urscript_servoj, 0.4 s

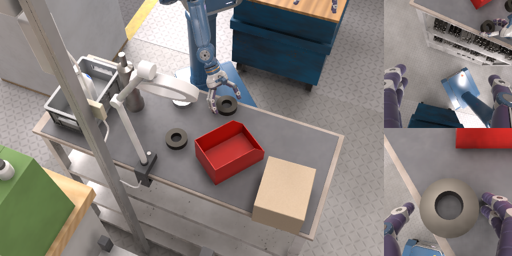R joints 146 -5 113 120 -11 -36, 635 -172 1046, 59 14 -80, 23 -97 0, 108, tips 0 -63 145, 12 61 147, -12 62 147. L joints 172 12 81 7 -77 58, 547 236 1359, 24 -31 -92, -49 -86 16, 126, tips 0 75 145, 12 -74 147, -12 -74 147. Torso joints 780. Camera 1620 -626 2531, -52 16 -84, 36 93 -5
servoj([2.5484, -0.0937, 1.9726, 2.0922, -0.1911, -0.6211]) # right
rq_move(37) # right
set_thumb([0.000, -0.063, 0.145]) # right
set_index([0.012, 0.061, 0.147]) # right
set_middle([-0.012, 0.062, 0.147]) # right
servoj([2.9983, 0.2082, 1.4097, 0.1273, -1.3398, 1.0064]) # left
rq_move(0) # left
set_thumb([0.000, 0.075, 0.145]) # left
set_index([0.012, -0.074, 0.147]) # left
set_middle([-0.012, -0.074, 0.147]) # left
set_torso([0.780])

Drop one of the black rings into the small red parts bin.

servoj([2.5487, -0.0951, 1.9722, 2.0907, -0.1911, -0.6184]) # right
rq_move(97) # right
set_thumb([0.000, -0.049, 0.146]) # right
set_index([0.012, 0.048, 0.147]) # right
set_middle([-0.012, 0.042, 0.146]) # right
servoj([2.9983, 0.2095, 1.4095, 0.1264, -1.3399, 1.0063]) # left
